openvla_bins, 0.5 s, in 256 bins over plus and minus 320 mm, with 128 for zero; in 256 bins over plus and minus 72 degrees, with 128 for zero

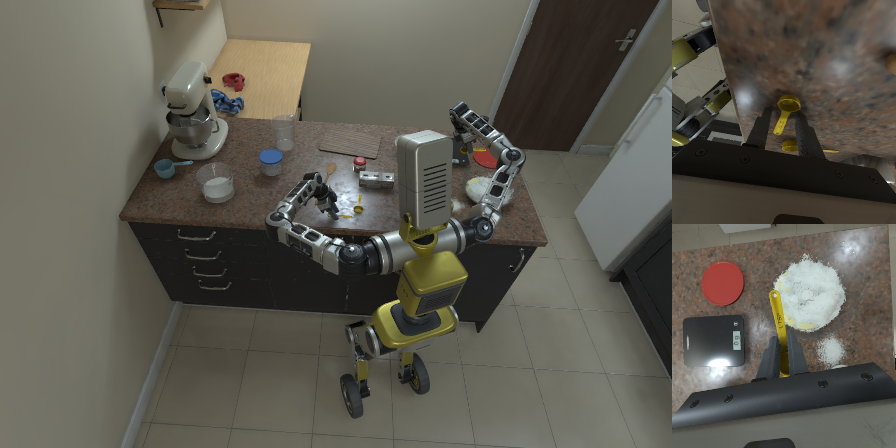R 573 -321 1643, 44 56 70, 11 74 -66, 12. L 0 -43 1647, 44 62 65, 6 -74 67, 33. Base. Camera 1213, 3 -67 -74

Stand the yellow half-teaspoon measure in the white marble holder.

128 128 128 128 128 128 0 128 128 128 128 128 128 13 128 128 128
